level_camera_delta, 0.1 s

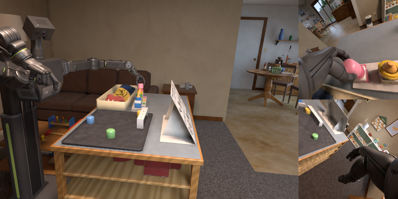R -376 187 730, 0 100 0, 98 0 18, 56, tips 13 5 105, 20 74 105, 5 74 105, -9 34 55, -18 33 50. L -61 376 1778, 9 98 -17, -90 0 -44, 41, tips 13 -12 105, 21 -64 105, 6 -65 105, -8 -36 47, -18 -35 43. Base. Camera 521, 1 27 96, 100 -4 0

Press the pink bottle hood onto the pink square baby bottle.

R500500500500500500501t500500500i500500500r500500500l500500500 L502504496502500501485t502474494i498512498m500513497r500501501l500500500 B500500500
